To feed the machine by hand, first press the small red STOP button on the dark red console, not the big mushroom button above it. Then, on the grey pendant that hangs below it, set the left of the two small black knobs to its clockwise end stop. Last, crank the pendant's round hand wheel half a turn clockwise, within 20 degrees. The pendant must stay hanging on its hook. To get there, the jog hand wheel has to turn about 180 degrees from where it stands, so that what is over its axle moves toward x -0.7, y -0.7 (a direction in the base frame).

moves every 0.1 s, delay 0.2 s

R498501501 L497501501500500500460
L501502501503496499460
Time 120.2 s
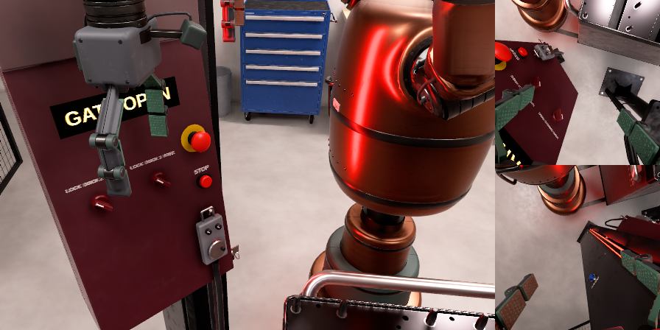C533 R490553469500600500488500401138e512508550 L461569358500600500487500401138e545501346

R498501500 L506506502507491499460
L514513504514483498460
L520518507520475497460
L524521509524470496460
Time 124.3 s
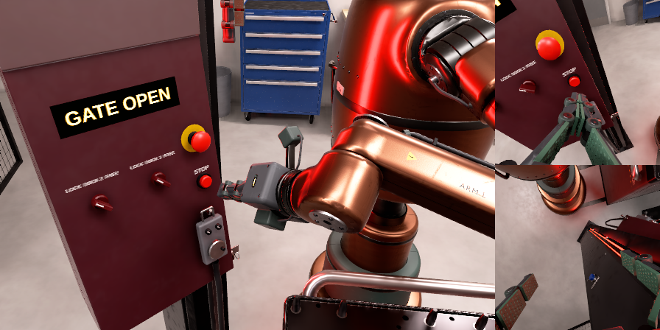C533 R490553469500600500488500401138e511502552 L489600382447549569579558519000e608576321

Re501480504 Le517485508
Re501480504 Le517486508
Re501480504 Le517485508
Re501480503 Le517486508
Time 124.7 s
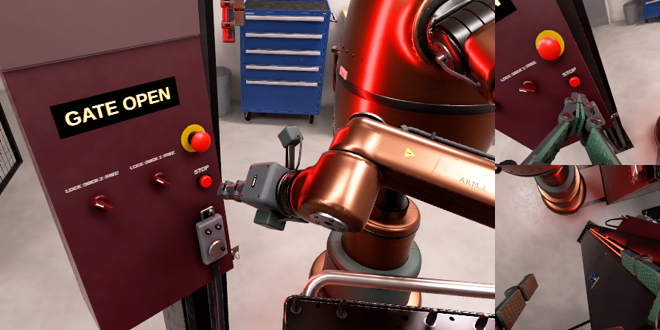C533 R490553469500600500488500401138e510497553 L489600382447549569579558519000e608571322

Re501481503 Le517487508
R498501500e501483503 L499501501e517489507
Re501485502 Le516490507
R498500500
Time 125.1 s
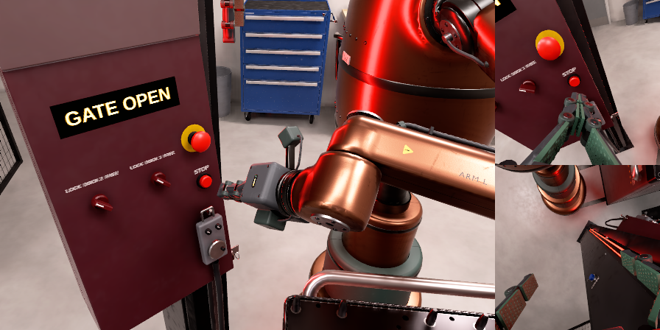C533 R490553469500600500488500401138e509493553 L489600382446549569579558520000e609567323

Re502489502 Le516494505
hold
hold
L498501501
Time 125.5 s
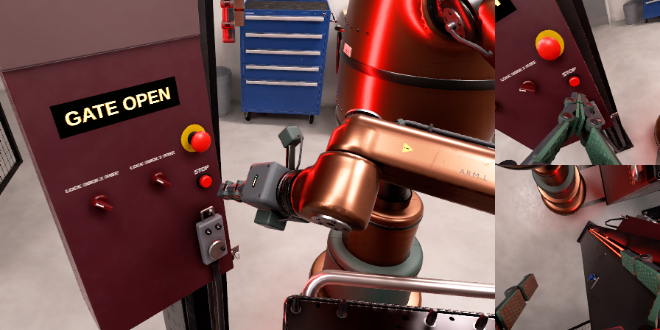C533 R490553469500600500488500401138e509491553 L489599382446550568579558519000e609564324

hold
hold
L495505506
L490509512
L485513519
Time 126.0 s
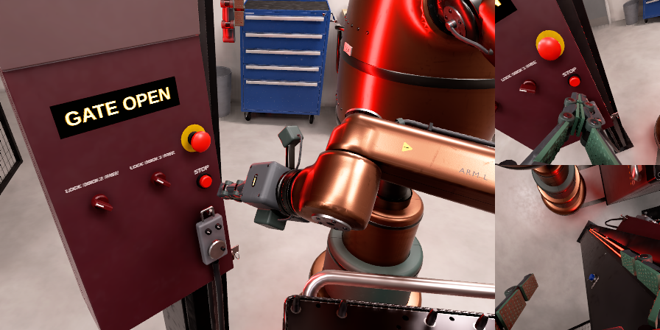C533 R490553469500600500488500401138e509491553 L488600382446550568579558519000e608564324

L482516523
L483516522500499499500
L486514519
L488509515
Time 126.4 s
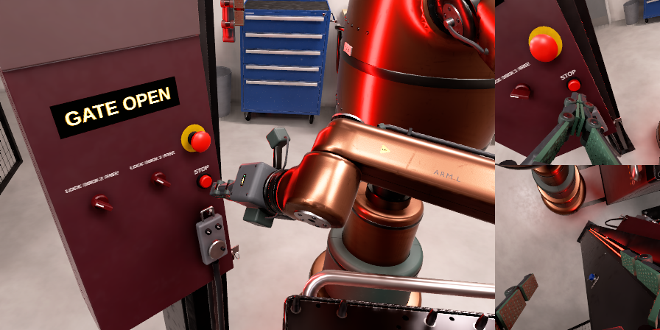C533 R490553469500600500488500401138e509490553 L484604388447550569579558519000e604566324

L490506513500500500500
L491504511
L492503510
L493503508
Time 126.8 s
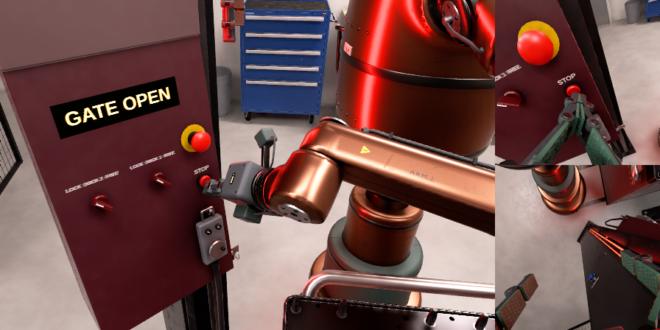C533 R490553469500600500488500401138e509490553 L480606393447550568579558520000e598569324

hold
L494503507
hold
hold
